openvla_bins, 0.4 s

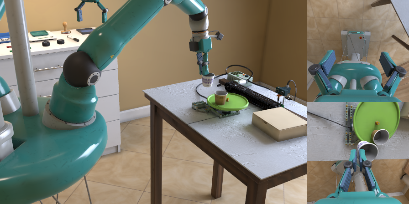R 200 -123 1430, 15 93 34, 55 21 -81, 5. L -245 -322 1452, 0 92 40, 96 12 -27, 96. Camera 636, 0 -91 -40

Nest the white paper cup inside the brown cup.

160 140 102 129 128 130 13 128 128 128 128 128 128 255
